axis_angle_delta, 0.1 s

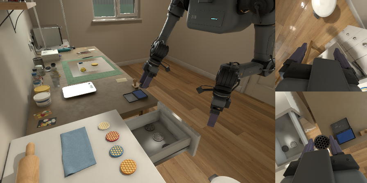R 428 -46 169, 41 -12 -91, -27 -96 0, 54. L 251 299 102, 4 -1 -100, 84 55 3, 94. Base. Camera 833 628 572, -41 -76 -50, -88 48 1

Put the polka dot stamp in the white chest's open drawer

right position: 0.0 -0.1 0.0; gripper: 4.6
left position: 0.0 -0.1 0.0
base: 0.0 5.0 0.1
